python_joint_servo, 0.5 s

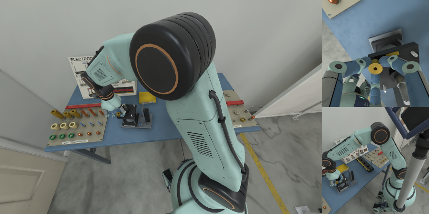R joints -32 24 95 -4 55 108, 428 269 1009, 0 1 -100, 28 -96 -1, 19, tips 0 -17 146, 15 8 146, -16 9 147. Torso joints 280. Base. Head -24 54. Camera 39 180 1520, 53 -24 -81, -41 -91 0
arm.servo_j([-0.554, 0.417, 1.657, -0.076, 0.956, 1.885])
arm.gripper.move(0.019)
arm.move_thumb(0.000, -0.017, 0.146)
arm.move_index(0.015, 0.008, 0.146)
arm.move_middle(-0.016, 0.009, 0.147)
torso.move(0.280)
base.move(0.000, 0.000, 0.000)
head.move(-0.419, 0.948)

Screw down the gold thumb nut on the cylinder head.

arm.servo_j([-0.556, 0.412, 1.663, -0.077, 0.951, 2.466])
arm.gripper.move(0.004)
arm.move_thumb(0.000, -0.002, 0.138)
arm.move_index(-0.005, -0.002, 0.134)
arm.move_middle(0.005, -0.003, 0.134)
